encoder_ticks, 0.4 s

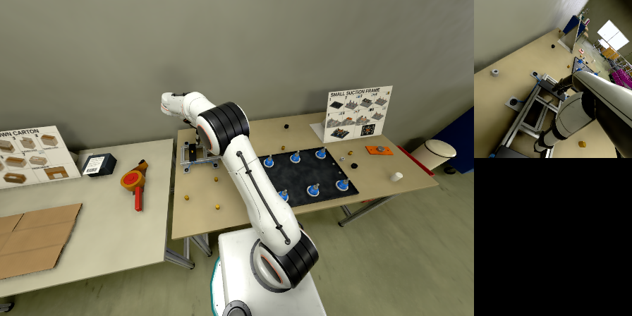R joints -27 43 72 -65 103 93, 670 164 95, 0 0 -100, 0 -100 0, 135, tips 21 -12 176, 34 144 178, 9 145 178, -14 57 94, -31 56 84. Torso joints 514. Base. Camera 17 143 725, 62 -12 -78, -19 -98 0
1744,2532,2862,1311,3222,3102,135,21,-12,176,34,144,178,9,145,178,-14,57,94,-31,56,84,514,0,0,2048

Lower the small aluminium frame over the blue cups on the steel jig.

1741,2567,2896,1340,3143,3173,135,21,-11,177,34,144,178,9,145,178,-14,57,93,-30,56,85,514,0,0,2048
